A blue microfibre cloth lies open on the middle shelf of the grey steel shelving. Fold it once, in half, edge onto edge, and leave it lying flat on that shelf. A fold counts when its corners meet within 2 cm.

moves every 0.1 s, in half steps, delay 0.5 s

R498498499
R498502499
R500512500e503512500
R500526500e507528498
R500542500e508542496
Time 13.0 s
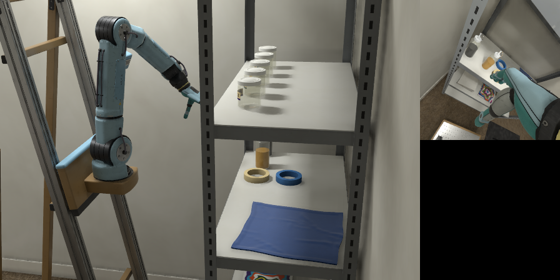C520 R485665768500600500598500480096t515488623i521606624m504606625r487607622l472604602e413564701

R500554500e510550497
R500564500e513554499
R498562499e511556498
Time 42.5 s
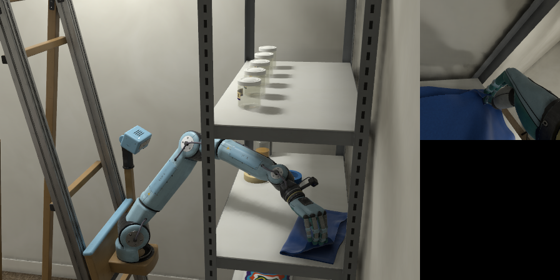C520 R581706585522588459541453422001t513537625i521553626m504553627r487547622l472548609e483668689

R501520498
hold
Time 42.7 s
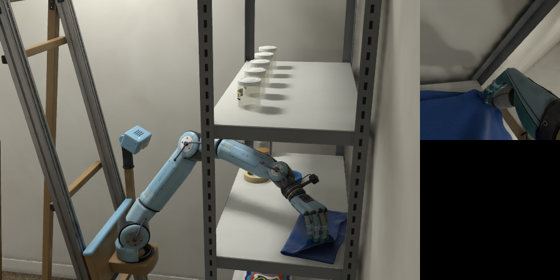C520 R581704585522588459541453422001t513537625i521553626m504553627r487547622l472548609e483668688

R498502499
hold
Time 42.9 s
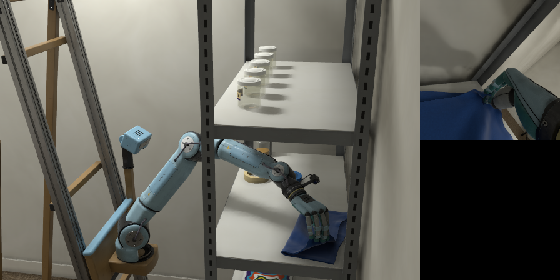C520 R582705585522588459541453422001t513537625i521553626m504553627r487547622l472548609e483668688

hold
hold
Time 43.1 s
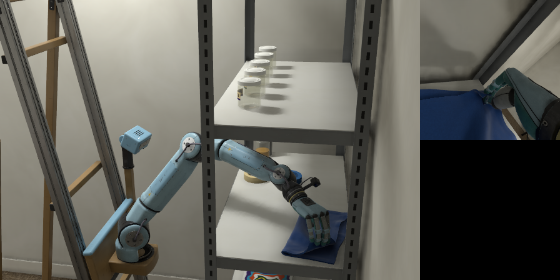C520 R582707585522588459541453422001t513537625i521553626m504553627r487547622l472548609e484669688

Rt503514495i500494497m500495497r500502500l500503500
Rt502501498i500506500m499507499r500509500l498513502
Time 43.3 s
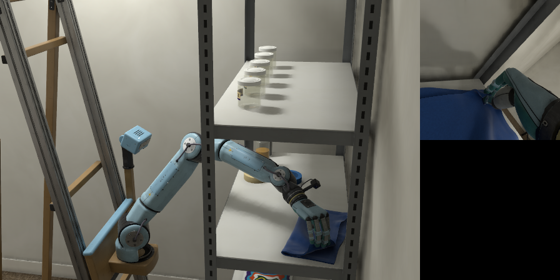C520 R583708584522588459541453422001t513537625i521553626m504553627r487547622l472548609e485670688

Rt502486499i500519500m500515499r498527502l499525501
Rt502480499i500522499m500519499r499526500l501525500
Rt501480500i500519499m500515499r501518499
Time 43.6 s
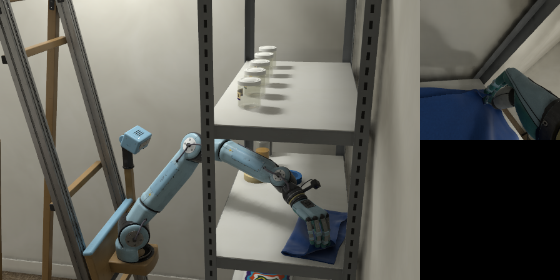C520 R583708584522588459541453422001t513537625i521553626m504553627r487547622l472548609e485670688

Rt500490500i500509499m500511499r502507498l502508498
Ri500502500m500505500
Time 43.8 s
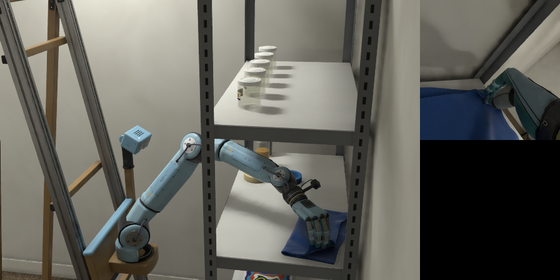C520 R583708584522588459541453422001t513537625i521553626m504553627r487548622l472550609e485670688

hold
Rl500501500
